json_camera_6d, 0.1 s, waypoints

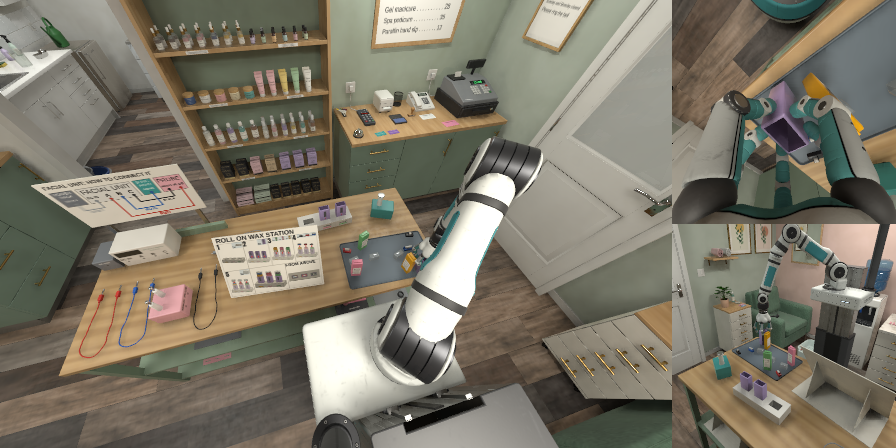R 396 164 1001, 0 60 80, -20 -78 59, 47, tips 0 -28 146, 22 -6 145, 21 25 147, -22 25 147, -21 -6 145. Base. Head -14 53. Camera 1003, 0 -60 -80
{"arm": {"position": [0.396, 0.164, 1.001], "rotation": [-0.979, 0.163, -0.120, -0.202, -0.780, 0.592], "gripper": 0.047, "thumb": [0.000, -0.028, 0.146], "index": [0.022, -0.006, 0.145], "middle": [0.021, 0.025, 0.147], "ring": [-0.022, 0.025, 0.147], "little": [-0.021, -0.006, 0.145]}, "base": [0.000, 0.000, 0.000], "head": [-0.249, 0.920]}

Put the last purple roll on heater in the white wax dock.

{"arm": {"position": [0.396, 0.145, 0.975], "rotation": [-0.979, 0.163, -0.120, -0.202, -0.780, 0.592], "gripper": 0.032, "thumb": [0.000, -0.019, 0.142], "index": [0.011, -0.006, 0.140], "middle": [0.007, 0.015, 0.141], "ring": [-0.009, 0.016, 0.142], "little": [-0.010, -0.006, 0.140]}, "base": [0.000, 0.000, 0.000], "head": [-0.250, 0.920]}
